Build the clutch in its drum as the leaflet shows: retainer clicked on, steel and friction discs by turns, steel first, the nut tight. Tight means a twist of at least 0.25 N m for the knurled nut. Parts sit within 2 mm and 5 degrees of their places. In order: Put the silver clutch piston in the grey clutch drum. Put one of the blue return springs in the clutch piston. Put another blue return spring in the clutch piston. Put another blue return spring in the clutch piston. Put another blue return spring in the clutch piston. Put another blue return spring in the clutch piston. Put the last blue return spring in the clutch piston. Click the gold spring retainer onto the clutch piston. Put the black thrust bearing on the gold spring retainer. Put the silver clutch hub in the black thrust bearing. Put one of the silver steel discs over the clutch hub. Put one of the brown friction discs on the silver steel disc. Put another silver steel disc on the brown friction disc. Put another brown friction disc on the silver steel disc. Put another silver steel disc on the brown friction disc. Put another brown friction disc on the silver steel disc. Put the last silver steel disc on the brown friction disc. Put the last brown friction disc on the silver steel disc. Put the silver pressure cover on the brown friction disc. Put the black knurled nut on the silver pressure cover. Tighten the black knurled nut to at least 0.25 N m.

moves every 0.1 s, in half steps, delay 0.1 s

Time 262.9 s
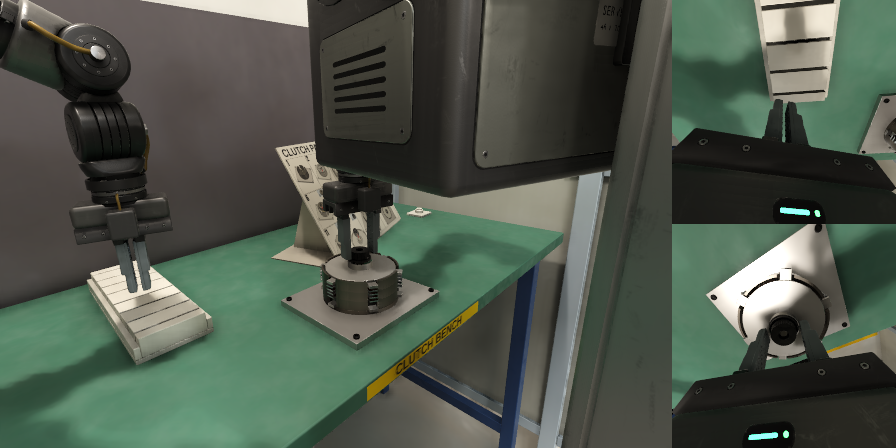C517 R507558392500600500583500556043e536452432 L426556361500600500590500544006e389457324

R500500500499388502500
R502500501500388500500
R502500501500390500500e505510506
R500500500500390500500
R500500500500390500500
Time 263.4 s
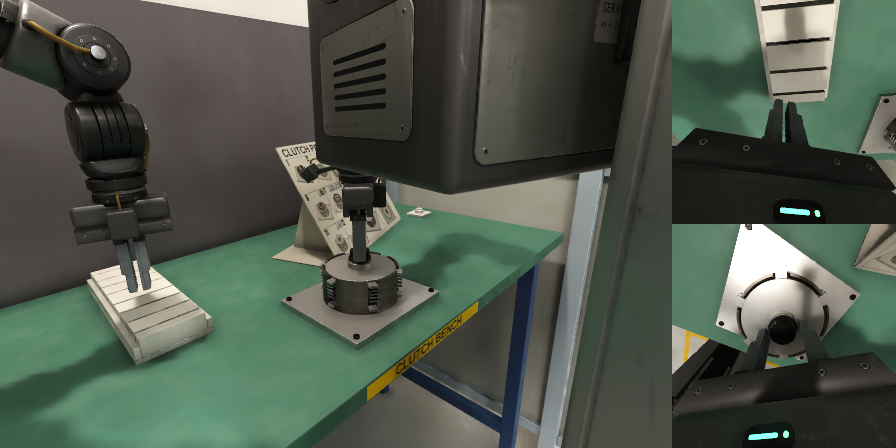C517 R507558392500600500498500600043e535452431 L426556361500600500590500544006e389457324

R500498500500388500500e499494498
R500498500500388500500e505510506
R500500500500388500500
R500500500500390500500
R500500500500398500500
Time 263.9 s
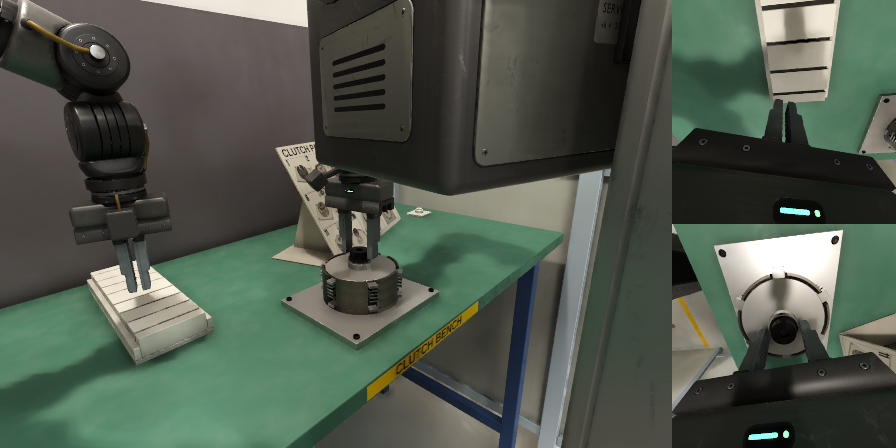C517 R507558392500600500416500555043e536453432 L426556361500600500590500544006e389457324

R500498500500412500500e503502503
R500498500500440500500e505514506
R502500501500472500500
hold
hold
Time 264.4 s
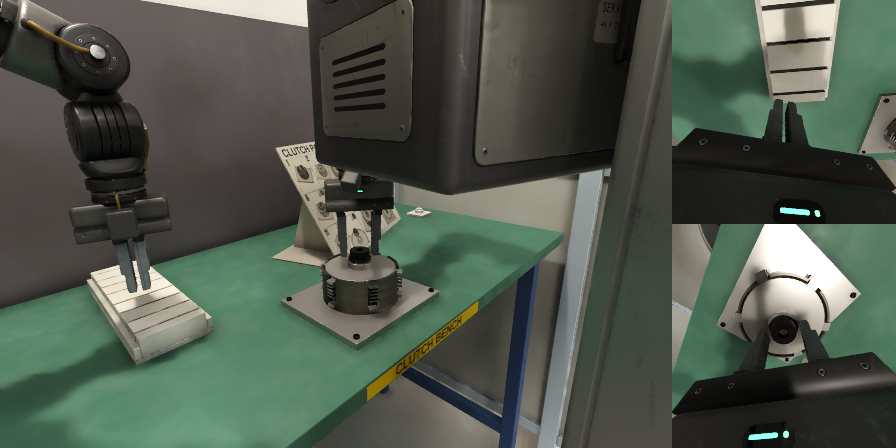C517 R507558392500600500400500493043e536453432 L426556361500600500590500544006e389457324

hold
R500500500500500500460
R500500500500500500460
R500500500500500500460
hold
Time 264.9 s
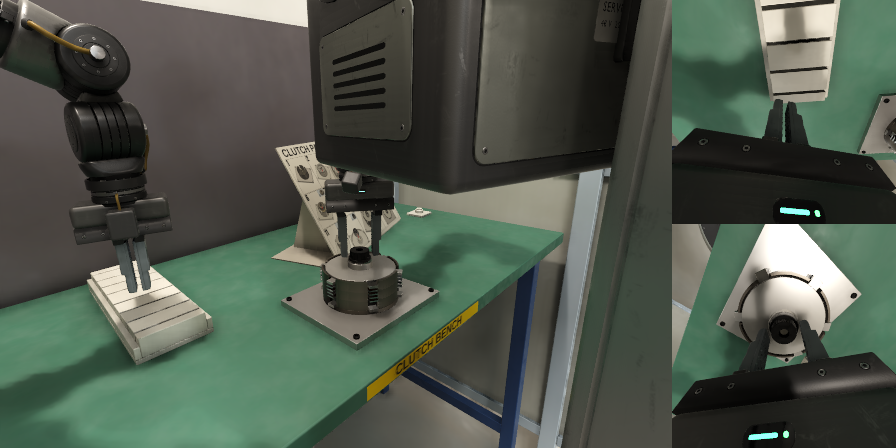C517 R507558392500600500400500493042e536453432 L426556361500600500590500544006e389457324

R502500501500500500490
R502500501500500500490
R500500500500510500490
R500500500500538500500
R500500500500568500500
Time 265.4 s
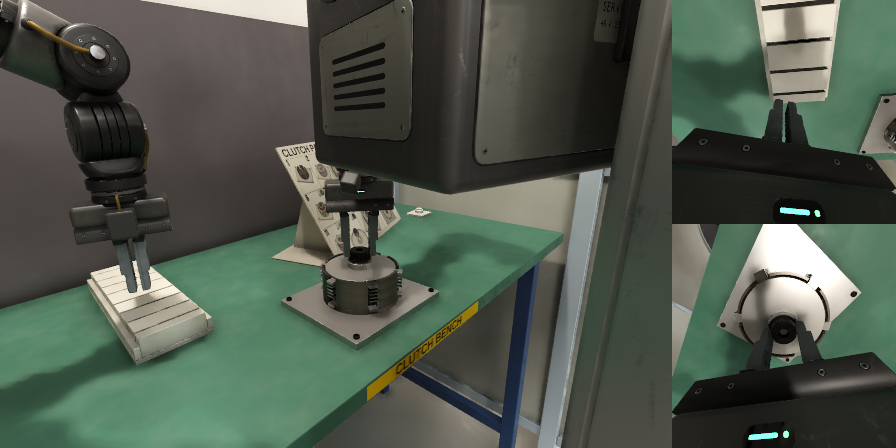C517 R507558392500600500400500499033e536453432 L426556361500600500590500544006e389457324

R500500500500592500500
R500500500500604500500
R500500500500610500500
R500500500498612499500
R500500500498612499500
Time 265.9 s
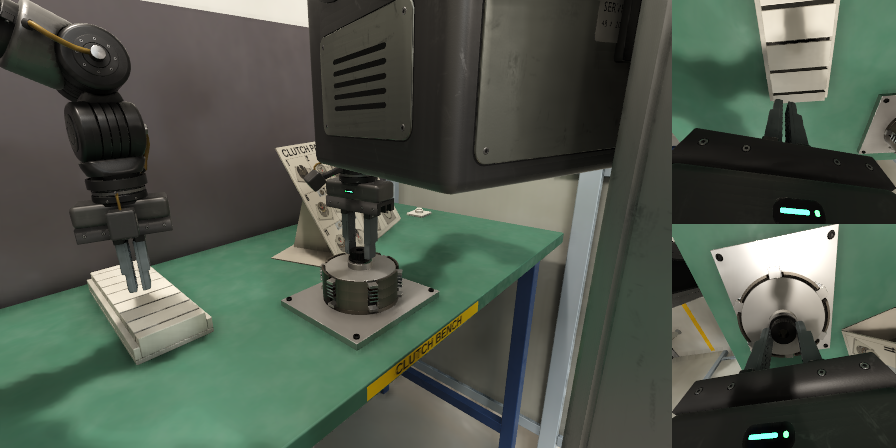C517 R507558392500600500433500574033e537458434 L426556361500600500590500544006e389457324

R498500499500612500500e505514506
R498500501500612500500
R498500501500614500500
R497500503500612500500
R497500503500612500500
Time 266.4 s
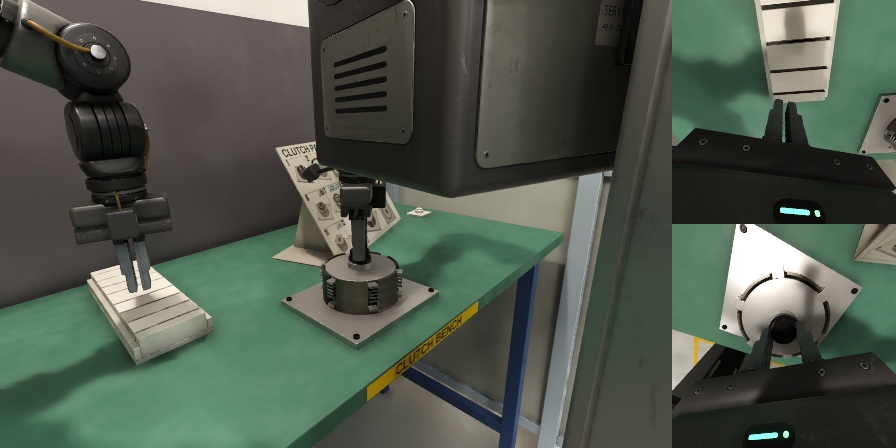C517 R507558392500600500526500597033e539462435 L426556361500600500590500544006e389457324

R497500503502612501500e500500500
R499500504502614501500e497484497
R499500504502612501500
R499500504502612501500
R499500504502612501500e501508502 Le500500500
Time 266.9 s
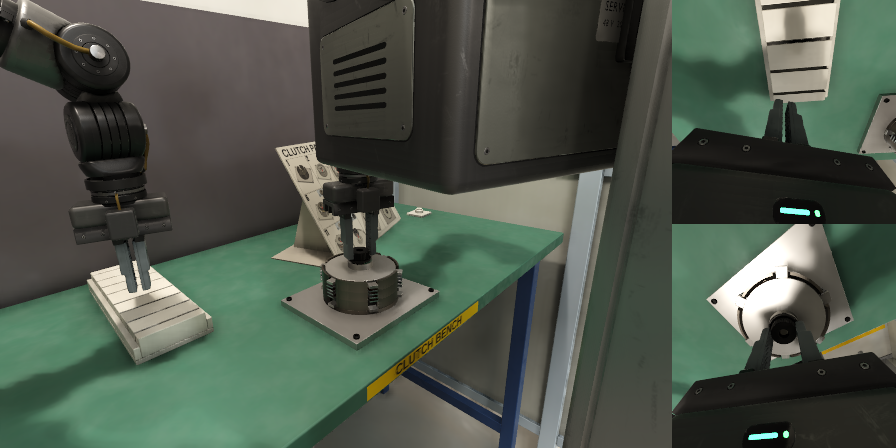C517 R507559391500600500595500532033e539463436 L426556361500600500590500544006e389457324

R501500504500612500500e495486496 Le500498500
R501500504500612500500
R501500504502612501500e499502502
R501500504502612499500
R501500504500610500500e497492497 Le500498500
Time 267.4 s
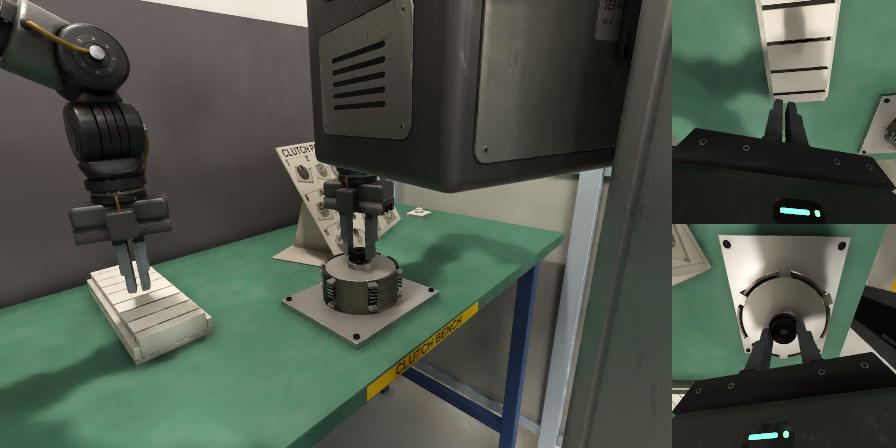C517 R506559392500600500579500438033e540464436 L426556361500600500590500544006e389457324

R503500505500612500500e497486497 Le500496500
R503500505500608500500
R503500503501596498500
R503500503501574498500
R503500503500544500500
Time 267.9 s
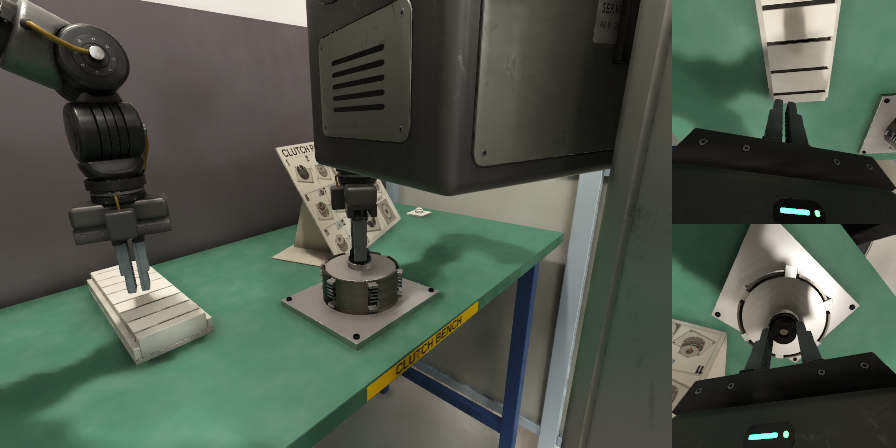C517 R506559392500600500500500400033e540465436 L426556361500600500590500544006e389456324

hold
hold
hold
R503500503501498498515
R503500503501498498510
R502500501
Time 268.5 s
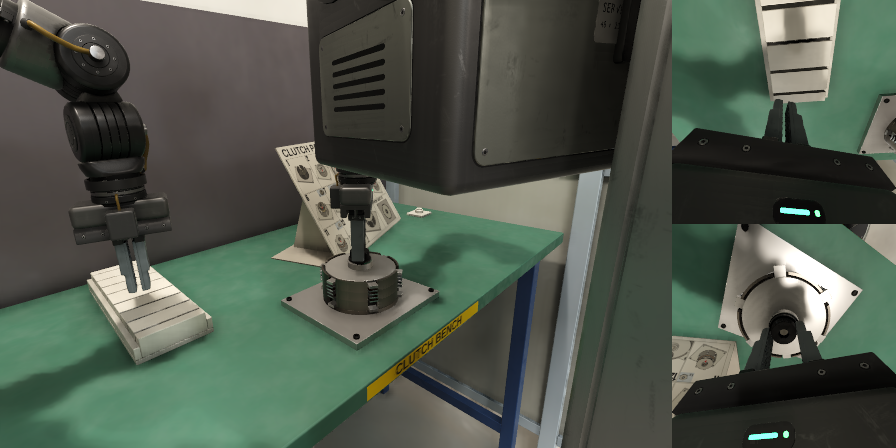C517 R506559392500600500487500401037e540466436 L426556361500600500590500544006e389456324

hold
hold
hold
R500500500499492502500
R500500500499464502500e498490501
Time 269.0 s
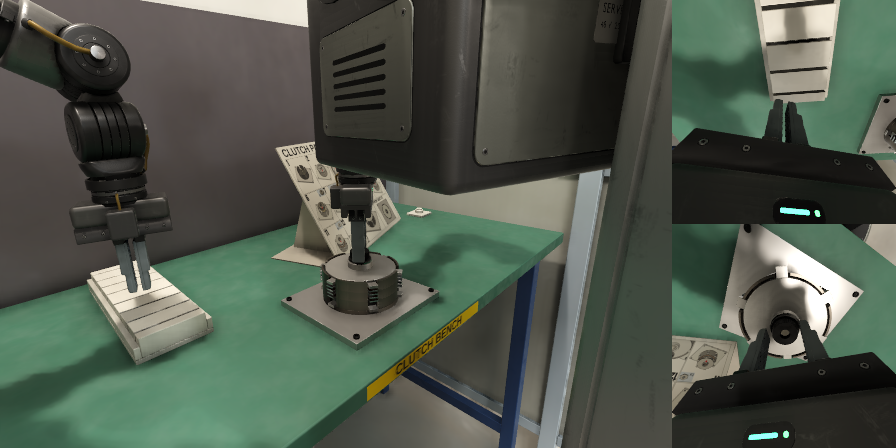C517 R507559392500600500487500401043e540465436 L426556361500600500590500544006e389456324

R502500499500432500500
R502498499501408498500
R500500500500396500500
R499500502500388500500e493478494
R499500502500386500500
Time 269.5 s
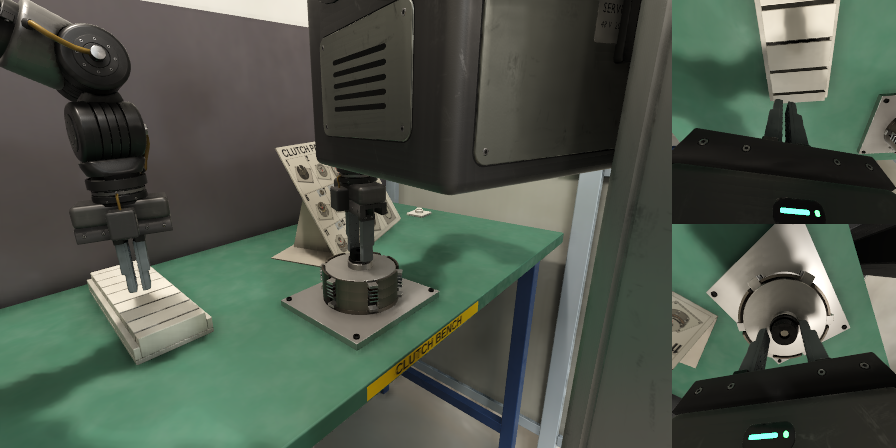C517 R507559392500600500546500411043e539463435 L426556361500600500590500544006e389456324

R500500500500388500500
R501502498500388500500
R500498500500388500500
R500498500500388500500e495478494
R502500501500388500500
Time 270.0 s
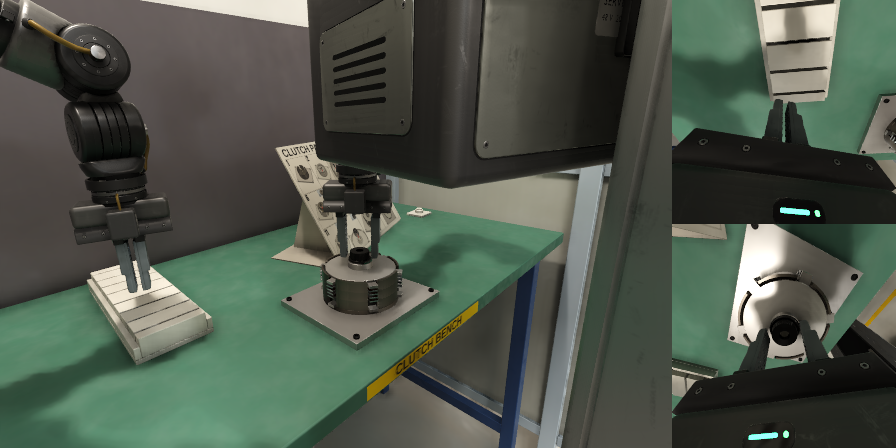C517 R506559392500600500600500490043e538458434 L426556361500600500590500544006e389456324

R501500498500388500500
R501498498500386500500e491476489
R500500500500388500500
R500500500500388500500
R500500500500388500500e505506506
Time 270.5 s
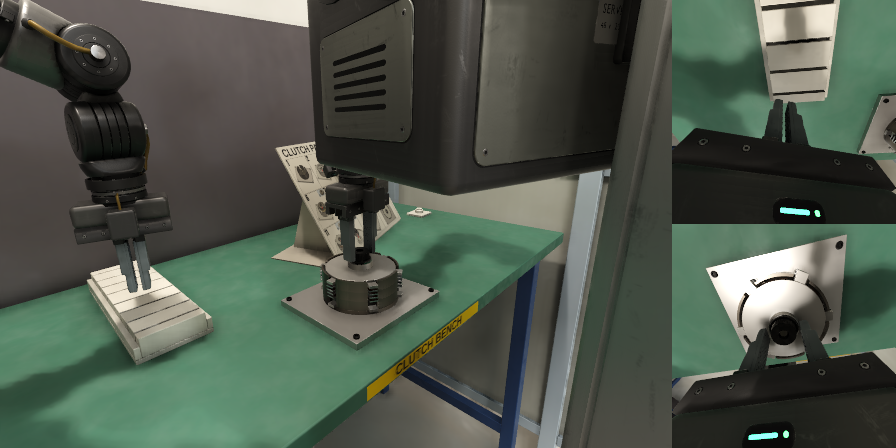C517 R507559392500600500562500578043e536453432 L426556361500600500590500544006e389456324

R500498500500388500500
R500500500500388500500
R502500501500388500500e500494500
R500500500500386500500e506506508
R500500500500388500500
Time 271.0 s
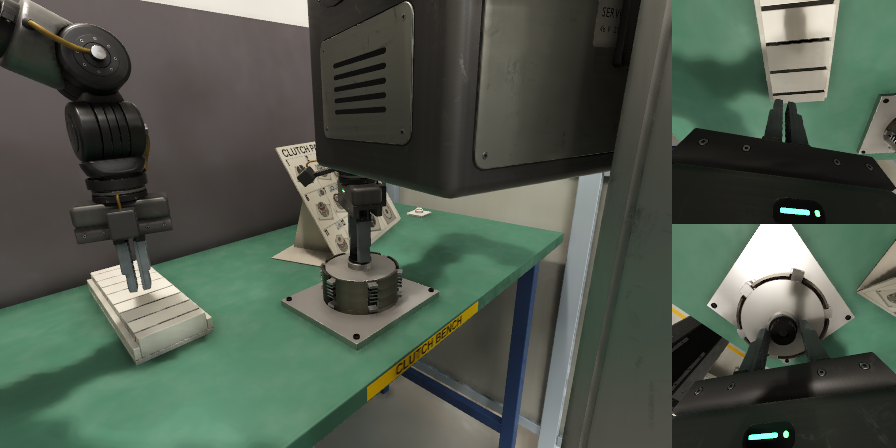C517 R507559392500600500469500595043e535452431 L426556361500600500590500544006e389456324

R500500500500388500500
R502500501500388500500e500504500
R500500500500392500500
R500500500500404500500
R501500502500424500500
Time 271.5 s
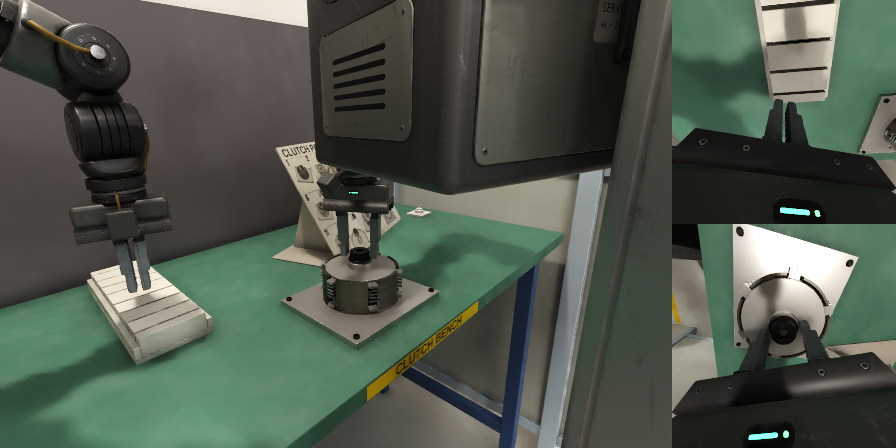C517 R507559392500600500404500527043e536453432 L426556361500600500590500544006e389456324

R500498500500456500500
hold
hold
hold
R502500501500500500460
R502500501500500500460
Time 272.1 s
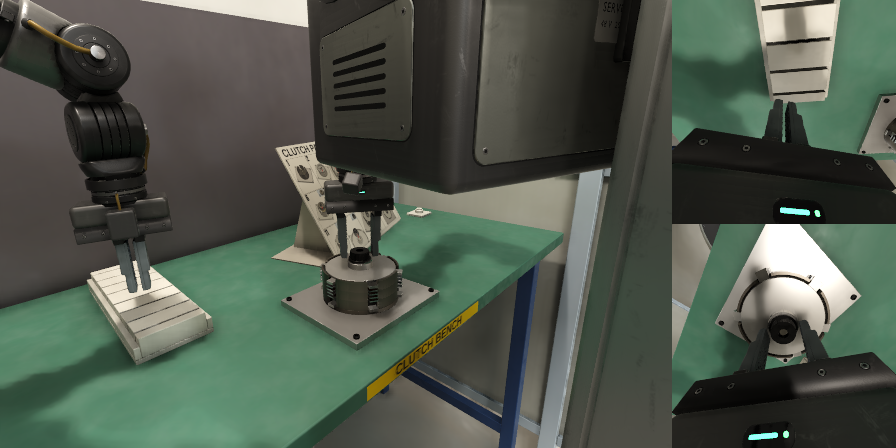C517 R507559392500600500400500491043e535452431 L426556361500600500590500544006e389456324

R500500500500500500460
R500500500500502500460
hold
hold
R500500500500508500500
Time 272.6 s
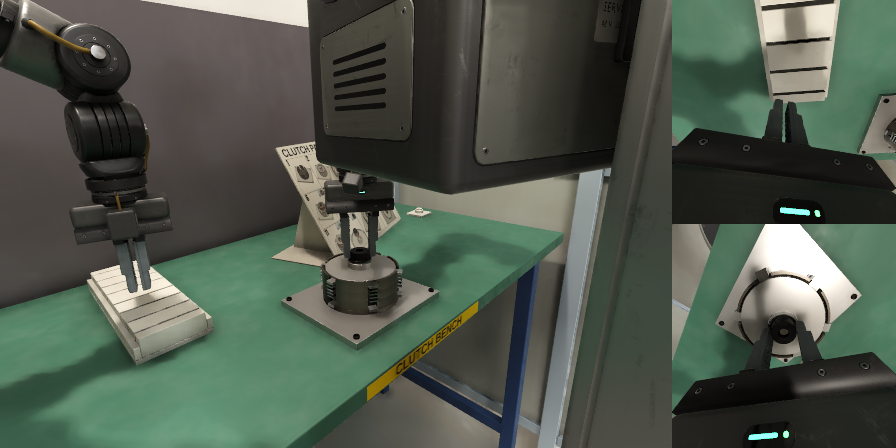C517 R507559392500600500400500492033e535452431 L426556361500600500590500544006e389456324

R500500500500534500500
R501500498500564500500
R499500498500588500500
R499500498498600499500
R498500499498604499500
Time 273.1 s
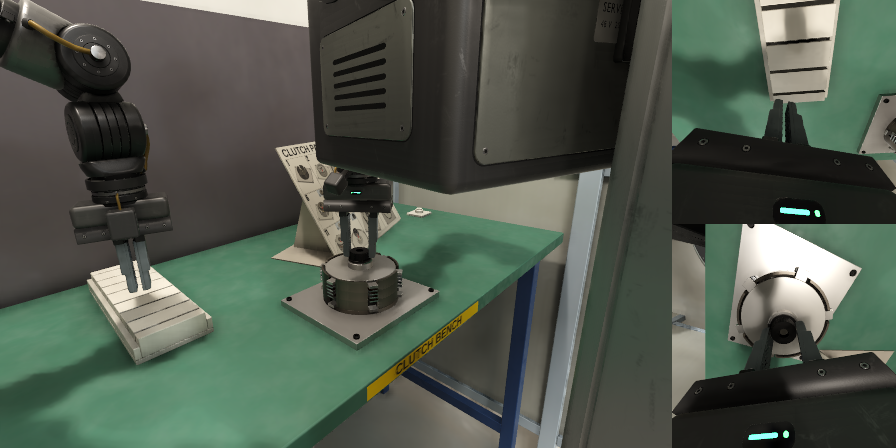C517 R507559392500600501405500531033e536454432 L426556361500600500590500544006e389456324

R498500499500606500500
R498500499500608500500
R496500499500606500500
R496500499500606500500e505516506
R496500501499608502500
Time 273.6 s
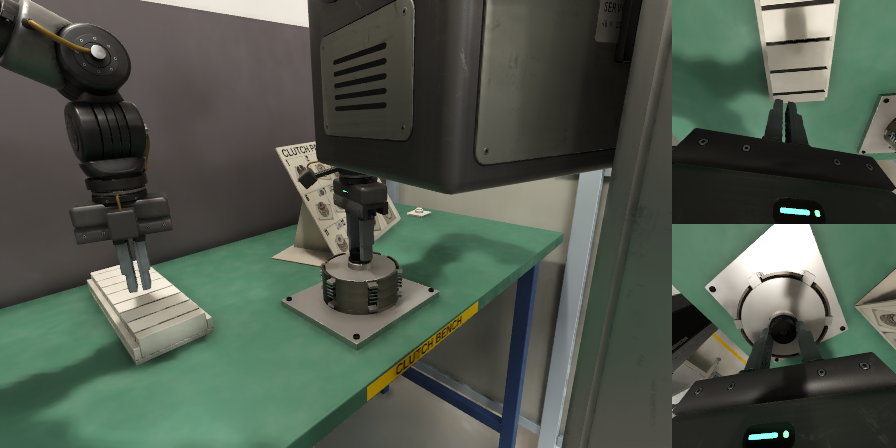C517 R507559392501600500467500594033e538459434 L426556361500600500590500544006e389456324

R498500501499606502500
R498500501499606502500
R497500503500606500500e505510506
R497500503500606500500
R499500504502608501500
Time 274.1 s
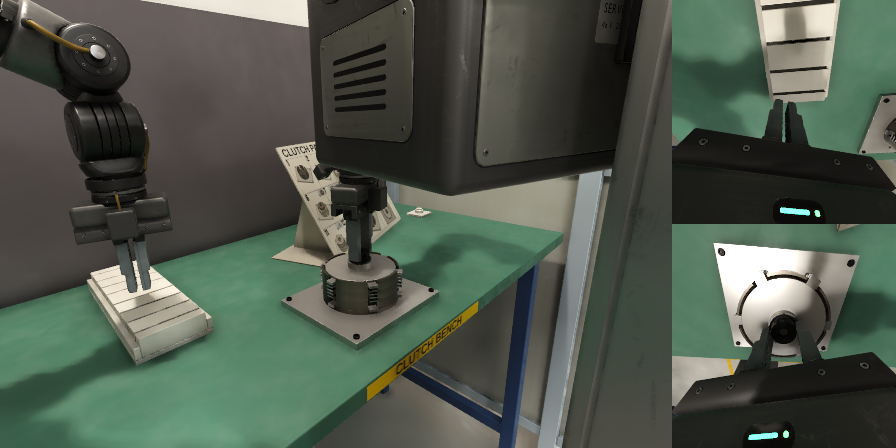C517 R507559392500600499557500582033e539463436 L426556361500600500590500544006e389456324

R499502504502606501500e500496500
R499500504502608501500e496488499
R499500504502608501500
R500500506502608501500
R501500504500600500500e501502502
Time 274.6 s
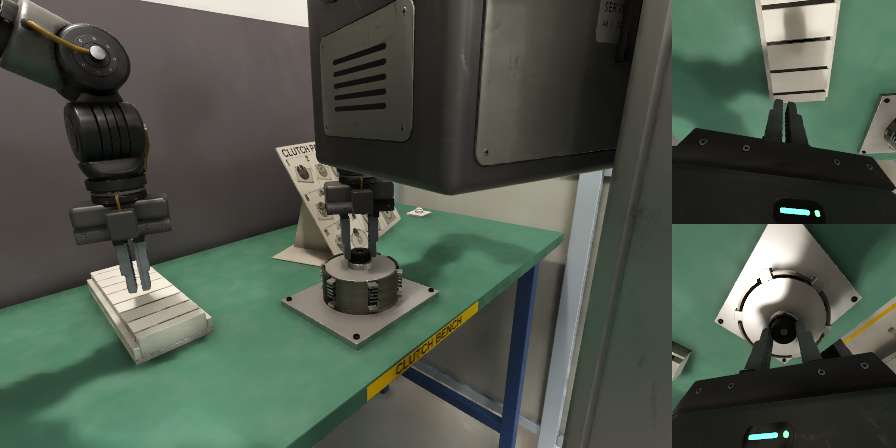C517 R507559391500600500600500502033e539464436 L426556361500600500590500544006e389456324

R501500504500582500500e497482497
R500500500500566500500
R500500500500558500500e497496497 Le500498500
R500500500500558500500
R499500502500558500500
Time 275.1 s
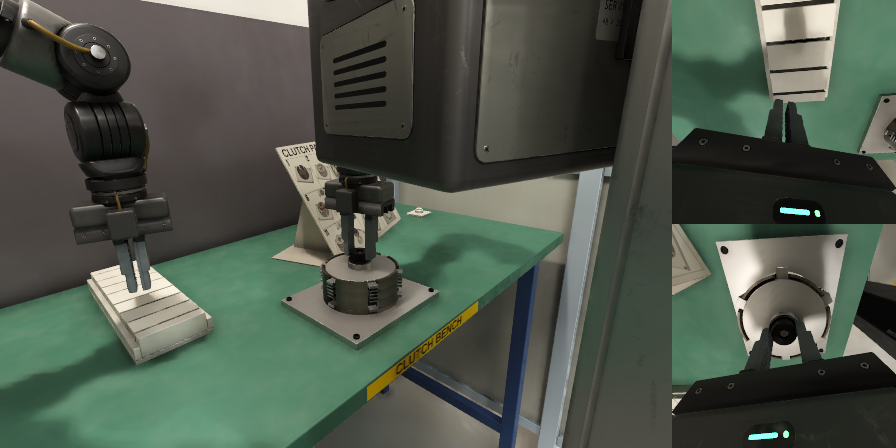C517 R507559392500600500578500437033e539463436 L426556361500600500590500544006e389456324

R499500502500558500500
R500502500500558500500
R498502499500552500500
R499502502500532500500
hold
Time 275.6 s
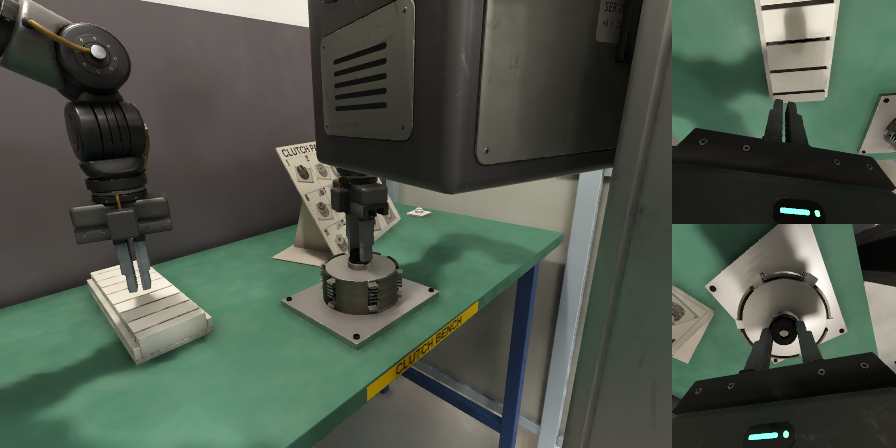C517 R507559392500600500540500408034e540465436 L426556361500600500590500544006e389456324

hold
hold
hold
R499500502500530500500e493484496 Le500498500
R499500502500558500500e490478493 Le501508498
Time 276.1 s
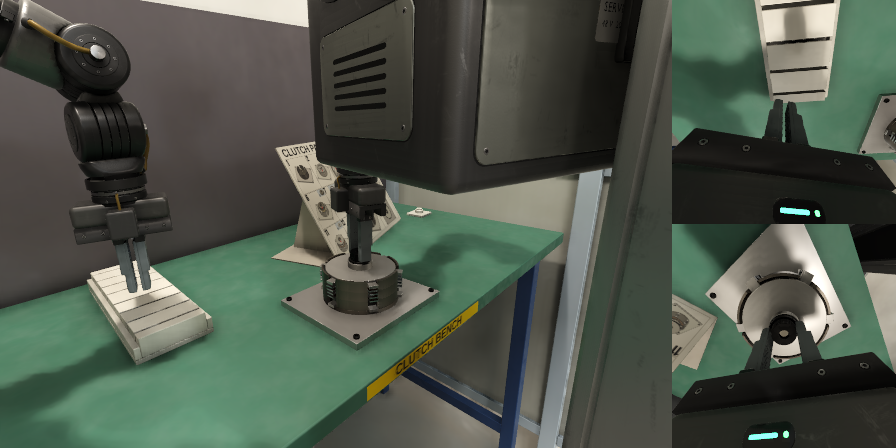C517 R507559392500600500533500406033e540466436 L426556361500600500590500544006e389456324

R499500502500574500500
R500500500500476500500e503510503 Le500498500
hold
hold
hold
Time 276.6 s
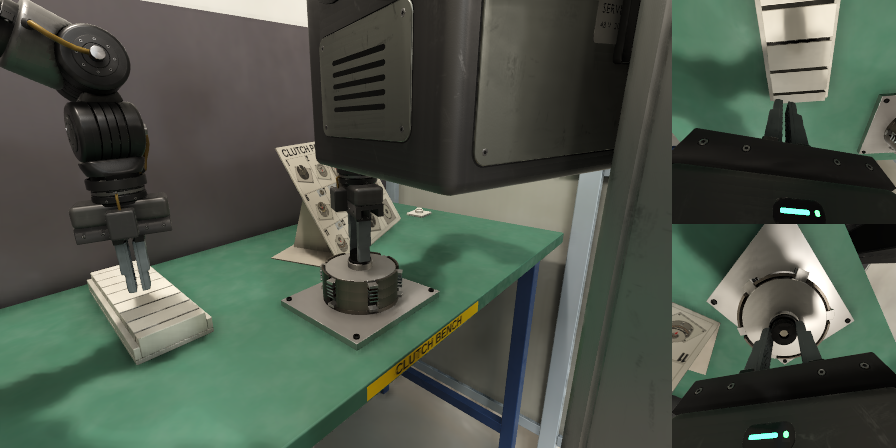C517 R507559392500600500527500404033e540465436 L426556361500600500590500544006e389456324

R500500500500498500500
R500500500500500500500
R500500500500506500500
R500500500500520500500
R500500500500538500500
R502500501500552500500
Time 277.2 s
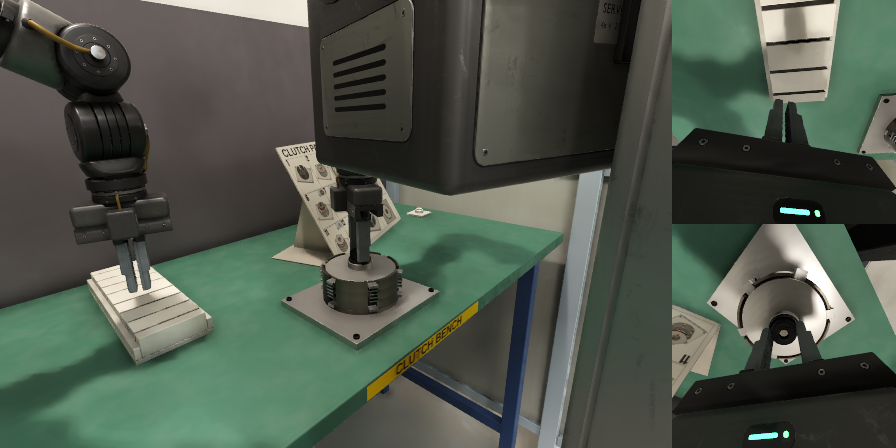C517 R507559392500600500522500402033e540465436 L426556361500600500590500544006e389456324

R502500501500556500500e500504500
R500500500500544500500e500494500
R500500500500524500500
hold
hold
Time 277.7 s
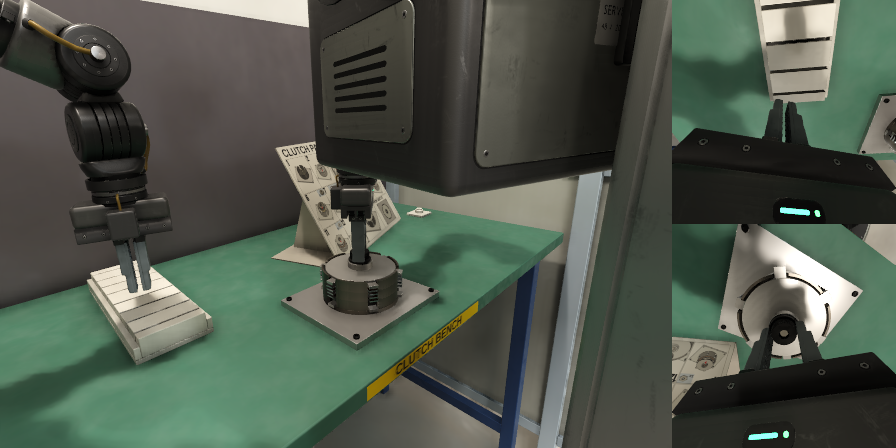C517 R507559392500600500486500401033e540465436 L426556361500600500590500544006e389456324

hold
R500500500500502500515
R500500500500502500510
hold
hold
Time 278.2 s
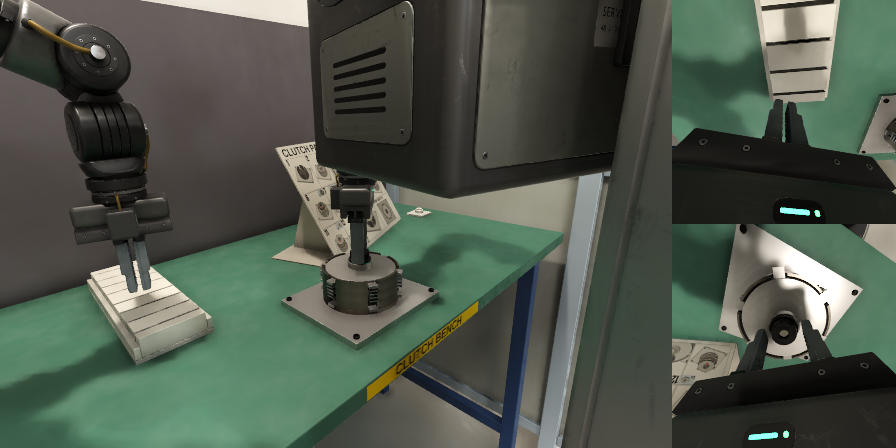C517 R507559392500600500485500401048e540465436 L426556361500600500590500544006e389456324

hold
hold
R500500500500496500500
R502500501500472500500
R502500501500446500500e496484499
R502498501500422500500
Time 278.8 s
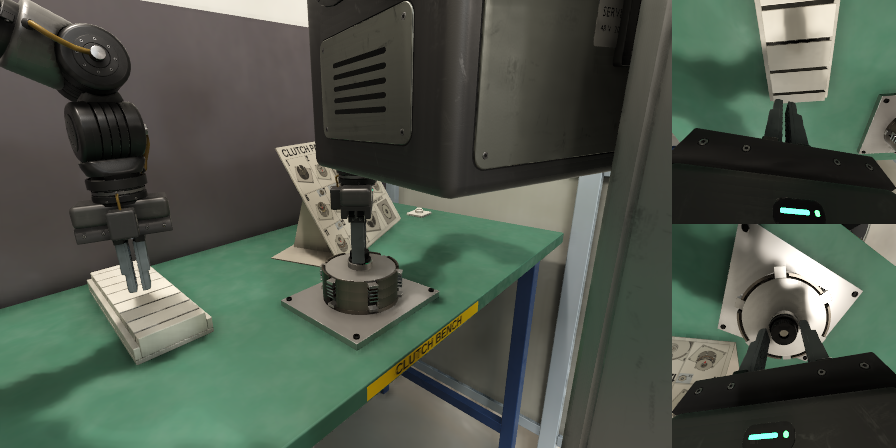C517 R507559392500600500491500400043e540465436 L426556361500600500590500544006e389456324

R500498500500408500500
R501500498500404500500
R500500500500404500500
R500500500500414500500
R500500500500428500500e498484499
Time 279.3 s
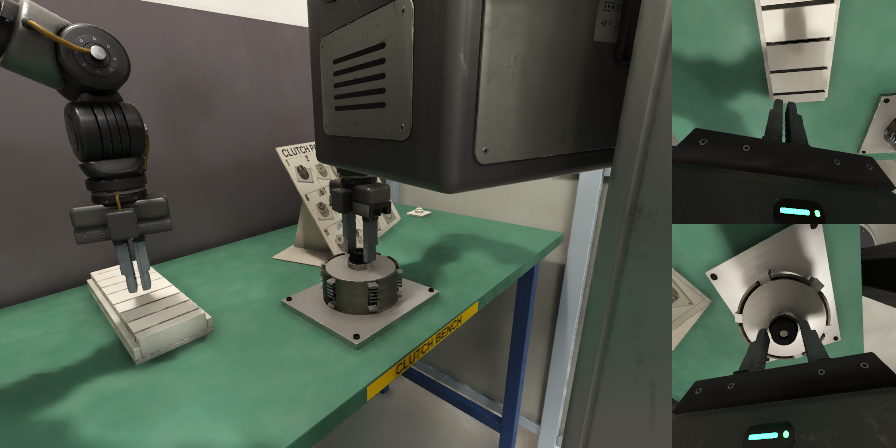C517 R507559392500600500564500423043e539461435 L426556361500600500590500544006e389456324

R501500498500456500500
R502500501500484500500
hold
hold
R500500500
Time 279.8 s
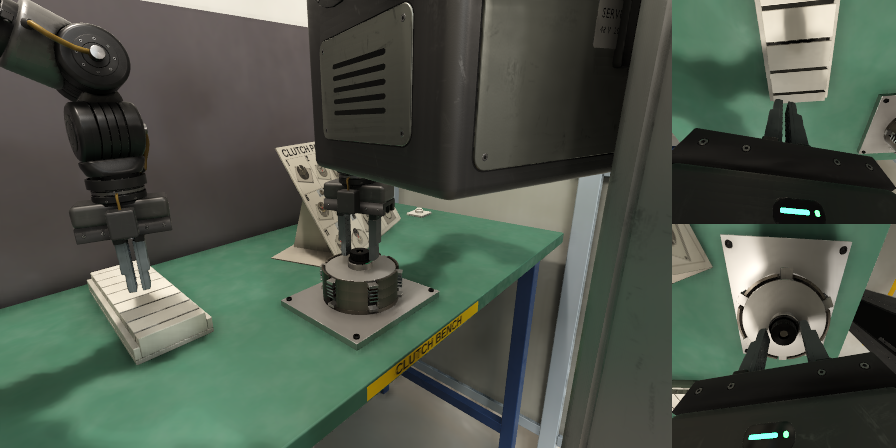C517 R507559392500600500586500449043e538459434 L426556361500600500590500544006e389456324

R500500500500500500460
R500500500500500500460
R500500500500500500462
hold
R501500498500502500500
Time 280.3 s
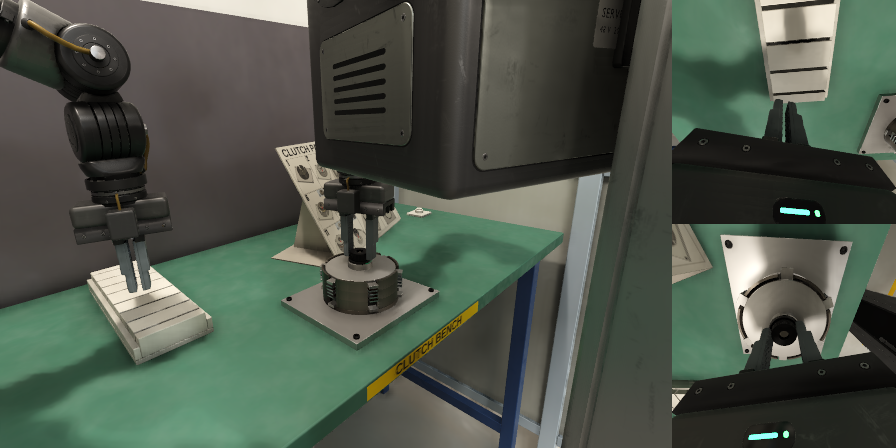C517 R507559392500600500586500449033e538460434 L426556361500600500590500544006e389456324

R501500498500508500500
R501498498500510500500
hold
hold
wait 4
R500500500500508500500
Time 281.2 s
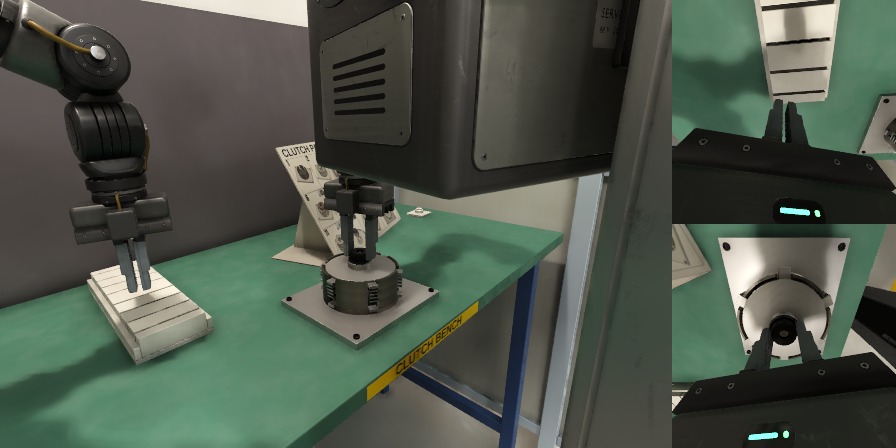C517 R507559392500600500584500445033e538460434 L426556361500600500590500544006e389456324

R500500500500516500500
R500500500500534500500
R500500500500552500500
R499500502500560500500
R500500500500556500500
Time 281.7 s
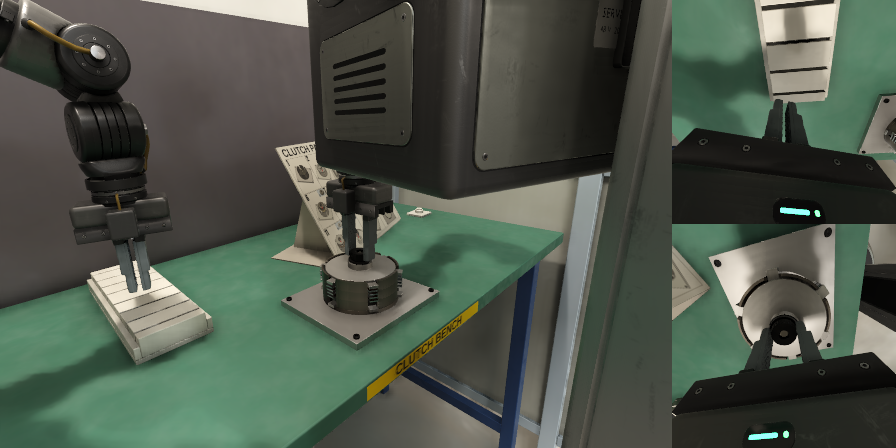C517 R507559392500600500566500425033e538461435 L426556361500600500590500544006e389456324

R500500500500540500500e500502500
R500500500
hold
hold
hold
R500500500500506500500
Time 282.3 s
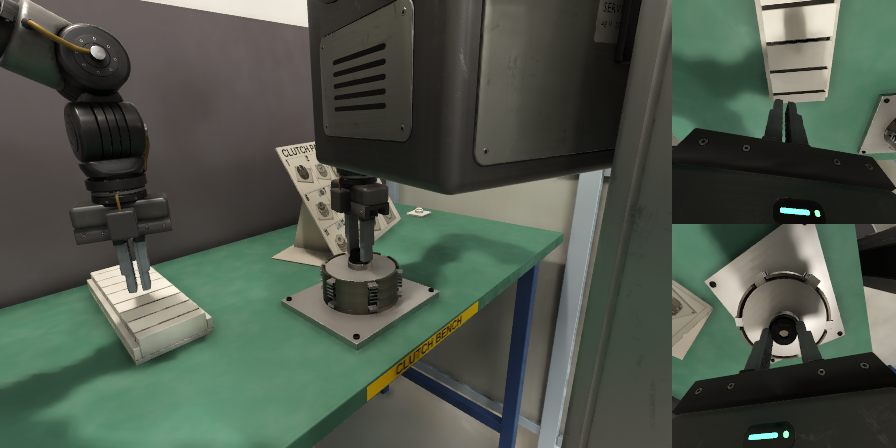C517 R507559392500600500548500412033e539462435 L426556361500600500590500544006e389456324

R500500500500514500500
R500500500500534500500
R500500500500550500500
R500500500500560500500
R500500500500558500500
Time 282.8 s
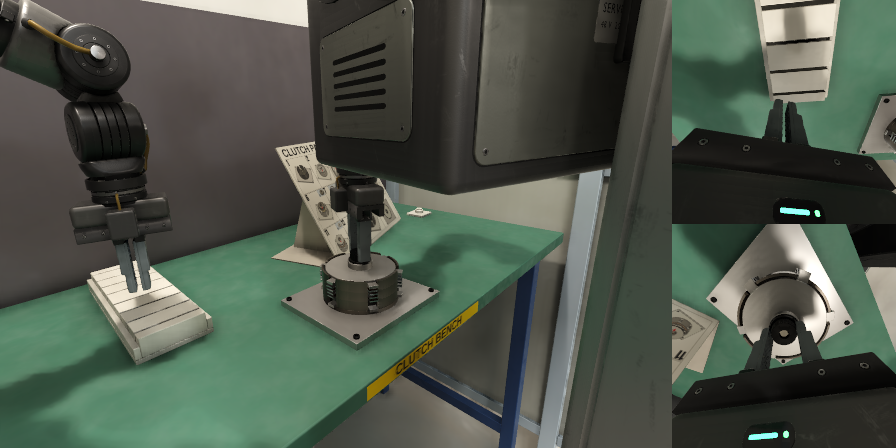C517 R507559392500600500525500403033e539463435 L426556361500600500590500544006e389456324

R502500501500538500500
R502500501500516500500
hold
R500500500
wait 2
R500500500500500500514
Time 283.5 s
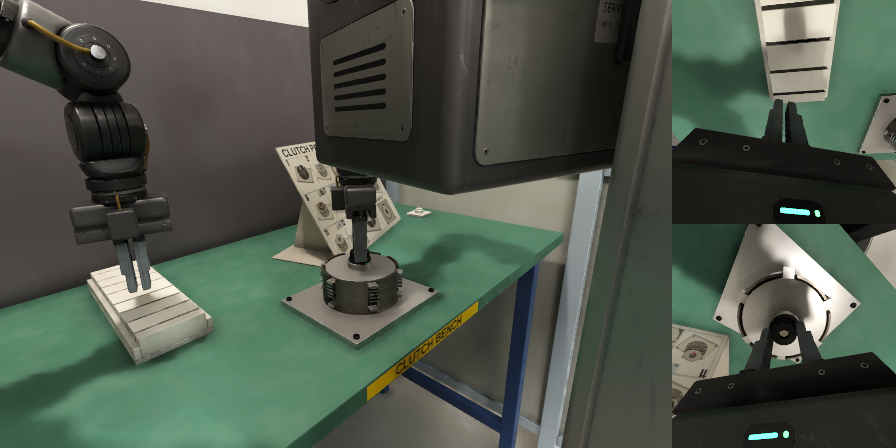C517 R507559392500600500502500400033e539465436 L426556361500600500590500544006e389456324

R500500500500500500510
hold
hold
R500500500500484500500
R502500501500456500500e497488497
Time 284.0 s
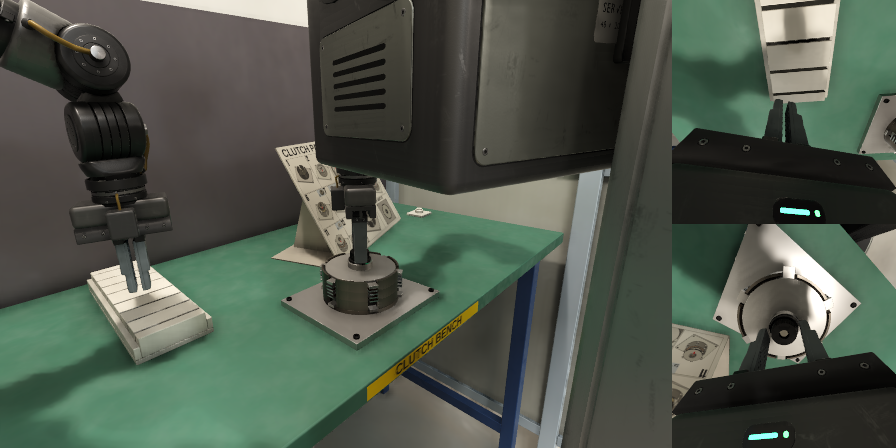C517 R507559392500600500503500400043e539465436 L426556361500600500590500544006e389456324

R502500501500428500500
R500500500500406500500
R500500500500396500500
R500498500500394500500e493478494
R501498498500392500500
